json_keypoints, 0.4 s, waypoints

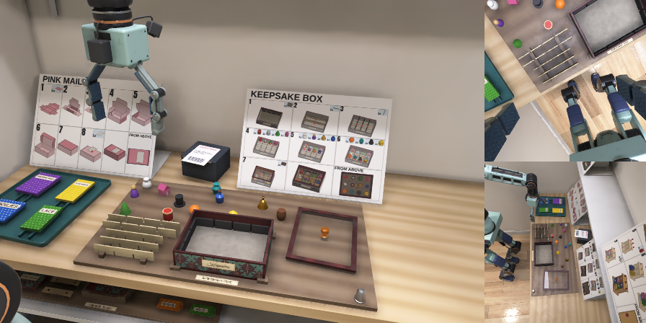R 431 62 332, 0 0 -100, -8 -100 0, 131. Base. Camera -121 -385 626, 82 31 -48, 36 -93 2
{"arm": {"points": [430.9, 62.0, 451.8, 436.7, 137.1, 331.7, 424.9, -13.3, 331.8]}, "base": [0.0, 0.0, 0.000]}

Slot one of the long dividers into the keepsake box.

{"arm": {"points": [442.5, 72.7, 398.3, 457.7, 112.0, 278.2, 426.3, 33.0, 278.4]}, "base": [-0.1, 0.1, 0.000]}
